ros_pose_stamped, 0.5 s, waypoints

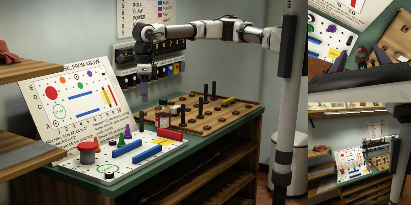R 614 362 140, 0 0 -100, 91 -41 0, 70. Base. Camera -830 1109 568, 85 -46 -27, -48 -88 1
pose: {position: {x: 0.6142, y: 0.3620, z: 0.1401}, orientation: {x: -0.841, y: -0.542, z: 0.001, w: 0.002}}
gripper: {position: 0.0697}
base: {forward: 0.0000, left: 0.0000, turn_left: 0.000}

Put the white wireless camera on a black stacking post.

pose: {position: {x: 0.6954, y: 0.2545, z: 0.1505}, orientation: {x: -0.937, y: -0.350, z: 0.003, w: 0.003}}
